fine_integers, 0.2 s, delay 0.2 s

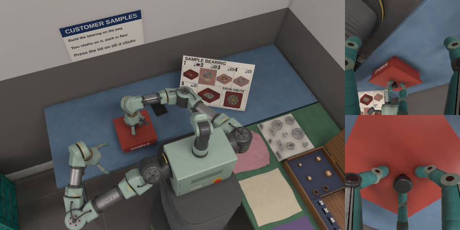R 428 206 84, 1 1 -100, -19 98 0, 52, tips 0 -35 147, 29 17 146, -29 17 147. L 259 433 165, 20 -23 -95, 27 95 -17, 142, tips 0 82 147, 71 -41 147, -71 -41 147. Base. Camera -449 309 1560, 50 -19 -84, -35 -94 1
42812,20553,8384,-3048,31121,62,5191,0,-3534,14672,2864,1652,14606,-2898,1673,14668,25915,43279,16503,3733,28697,-2936,14210,0,8184,14661,7083,-4065,14698,-7082,-4064,14705,0,0,0

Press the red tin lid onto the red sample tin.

42865,20470,8810,-3331,31163,53,8762,0,-5008,14672,5234,2989,14566,-4105,2374,14675,25942,43288,16499,3736,28703,-2917,14210,0,8149,14673,7017,-4064,14706,-7016,-4064,14713,-3,-10,1
